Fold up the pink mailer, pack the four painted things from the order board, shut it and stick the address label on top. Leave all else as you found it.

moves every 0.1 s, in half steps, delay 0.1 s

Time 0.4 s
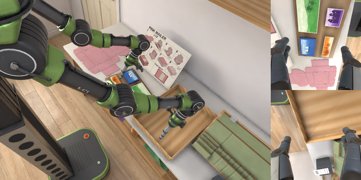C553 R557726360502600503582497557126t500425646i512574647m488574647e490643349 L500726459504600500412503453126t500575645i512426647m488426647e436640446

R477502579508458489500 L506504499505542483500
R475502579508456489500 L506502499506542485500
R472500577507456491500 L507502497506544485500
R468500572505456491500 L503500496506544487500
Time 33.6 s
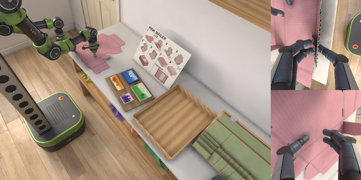C553 R422761549481585549469447579033t500475645i512525646m488525646e379686465 L378760552551586501429542443010t500511644i512481646m488487647e286689525

L474500553t500505500i500494500m500494500
L465500557t500510500i500492500m500491500
R495514491502502502500 L463500555t500513500i500491500m500491500
R496496489504508503500 L463500553i500494500
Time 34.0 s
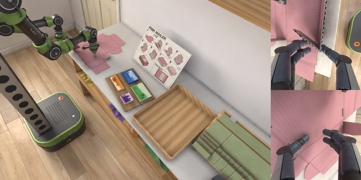C553 R422761549481585549469447579034t500474645i512525646m488525646e379686465 L374760561551586501429542443027t500520645i512472646m488479647e287689525

R496472485504514503500t500472502 L474486547506504501500t500505500i500499500m500497500
R497442479506522503500t500479501 L494456538516512500500i500503500m500499500
R496422471506528503500t500487500 L512428528526522500500t500499500i500506500
R498404463508534501500t500507499 L521412523531528499500
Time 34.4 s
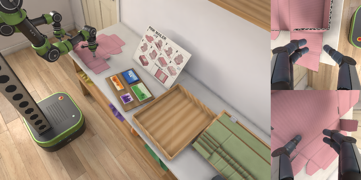C553 R422756547485584552477446581057t500451648i512525646m488525646e377687462 L371756569551586503427544448038t500528645i512470646m488475647e288689524

R492412446506540501500t500519499 L526418516531532497500
R487436429502544498500t500520498 L534438505525536496500
R483460416498546498500t500514498 L540460490517538493500
R478478407496546497500t500507499 L548480477511540492500
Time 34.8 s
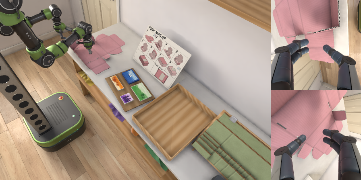C553 R421742538498583556496444583039t500469646i512525646m488525646e371689453 L376743571553584506420553470035t500527645i512474646m488475647e288689524

R477488403496546497500 L550494465507542491500
R475494401494546497500 L553498460504544490500
R475496401494546497500 L555500458504544490500
R475496403494546497500 L555502458501544492500
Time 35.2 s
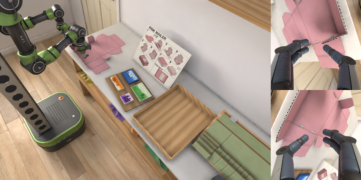C553 R418740522514584553517446582035t500473646i512525646m488525646e362690440 L385742566558582496418557493035t500527645i512474646m488475647e291690527

R474498409498544502500 L555502458501544492500
R471506416498542510500 L553502458502544490500
R469514424503540519500 L553502460504544490500
R467520436506536525500 L553502460504544490500
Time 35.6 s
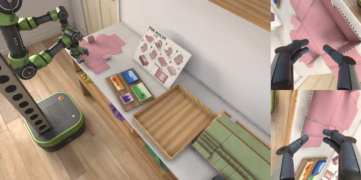C553 R414740507524585546538448576035t500473646i512525646m488525646e353688429 L394742559559579482422561514035t500527645i512474646m488475647e296690529

R468524444510534530500 L555508460504544490500
R467528452511532532500 L557520458502542490500
R470540459511528530500 L553540462501538492500
R477556468510524528500 L539566468
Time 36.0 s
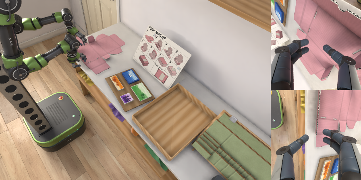C553 R410744499520586546558452565035t500473646i512525646m488525646e346686425 L403743553557577471430564531035t500527645i512474646m488475647e302689532

R485566477507516519500 L524582477500514498500
R494568489504510511500 L510584485
R498554498 L503572492
R500532500 L499556496
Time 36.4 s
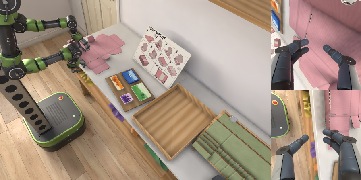C553 R407755494514586548571457556035t500473646i512525646m488525646e342685427 L408757548555576464435565539035t500527645i512474646m488475647e307689533

L498538498
hold
hold
R500500500 Lt500507503
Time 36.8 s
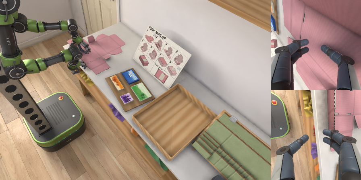C553 R407758494514586549571457555035t500473646i512525646m488525646e343685427 L408762548555576464435565539029t500520643i512474646m488475647e309688534

L501508496t500509503
Lt500511504
R500500500 L501508496t500512504
Lt500514504
Lt500515504
R502500502 Lt500516504
Lt500517504
Lt500518503
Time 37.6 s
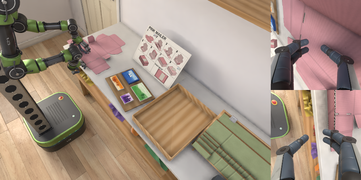C553 R407758494514586549571457555035t500473646i512525646m488525646e343686427 L408762548555576465435565539029t500521644i512474646m488475647e309688534

Lt500519503
Lt500520503
Lt500520503
R504502501 Lt500521503
R517504507500498502500 Lt500521503
R534508517 Lt500522503
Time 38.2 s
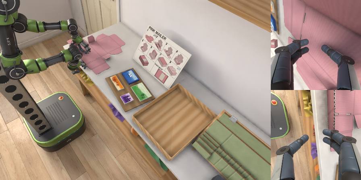C553 R407758495514586549571457555035t500473646i512525646m488525646e343686427 L408762548555576465435565539031t500523644i512474646m488475647e309688534

R544506531 Lt500522503
R545504546 Lt500523503
R536500554 Lt500523503
R525500563 Lt500524503
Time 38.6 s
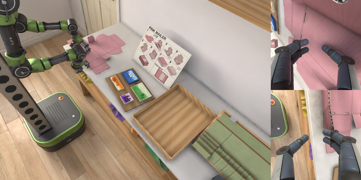C553 R413759499513586549571458556035t500473646i512525646m488525646e349688432 L409761548555576465435565539032t500524645i512474646m488475647e309688534

R504500563
R484500564 Lt500525503
R466500563
R456498564 Lt500526503
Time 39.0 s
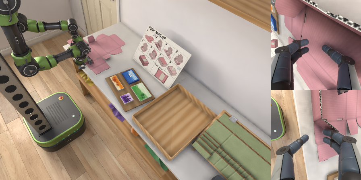C553 R415759509513586548571458556035t500473646i512525646m488525646e356689436 L409761548555576465435565539032t500524645i512474646m488475647e309688534

R450500563
R450500561i500501501 Lt500527503
R463500545 Lt500527503
R480500527 Lt500528503
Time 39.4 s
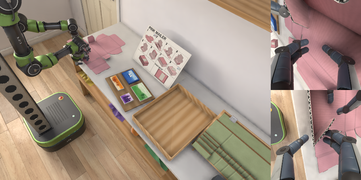C553 R407759519514587548571458556035t500473646i512526647m488525646e359689436 L409761548555576465435565539033t500524645i512474646m488475647e309688534

L496518499500500500500
Ri500499500
Lt500528502
Ri500498499
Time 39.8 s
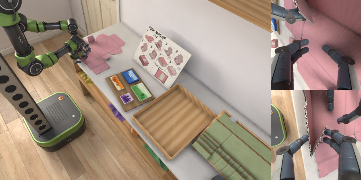C553 R404759522513586548571458556036t500473646i512527647m488525646e360689437 L409761548555575465436566539034t500525645i512474646m488475647e309688534

R498500500t500505500m500495500 Lt500529502
R494502497
R490502496t500505500
R490502496t500505500m500495500
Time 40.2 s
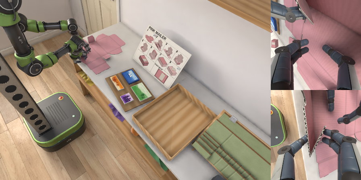C553 R404759522513586549571458556029t500477646i512526647m488522646e360689436 L409761548555575465436566539034t500525645i512474646m488475647e309688534

R492502497t500505500i500499500m500495500 Lt500530502
R494502499t500505500i500499500
R496502501t500505500m500495500
Rt500505500m500495500
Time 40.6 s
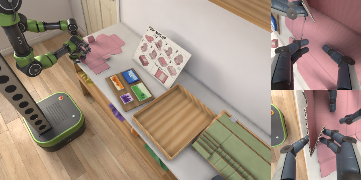C553 R403759521513586549571458556022t500483646i512526647m488517646e359689435 L409761548555575465436566539034t500525645i512474646m488475647e309688534

R500500502t500505500m500498500
Rt500502499 Lt500531501
Rt500504498i500496499m500496498
Rt500507496i500494498m500493497
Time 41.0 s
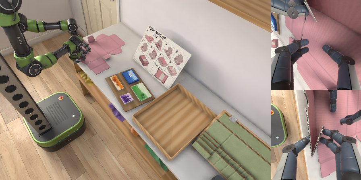C553 R402759521513586549571458556017t500486646i512525647m488516647e359689435 L409761548555575465436566539034t500526645i512474646m488475647e309688534

Rt500508496i500493498m500492497
Rt500508497i500494499m500492498
Rm500493498
R502498502t500502500i500500501m500496499 Lt500531501
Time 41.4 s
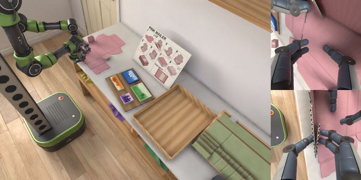C553 R402760522513586549571458556007t500491643i512518645m488511646e359689435 L409761548555575465436566539034t500526645i512474646m488475647e309688534

Rt500500501m500497499
hold
R500500502
Rt500502500
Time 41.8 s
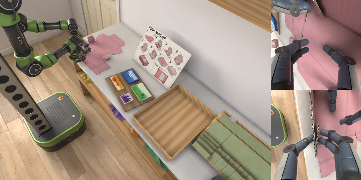C553 R403759522513586549571458556008t500490645i512519646m488511646e359689435 L409761548555575465436566539035t500526645i512474646m488475647e309688534

hold
hold
R510500502t500501500m500499500
R518500499t500499500m500501500
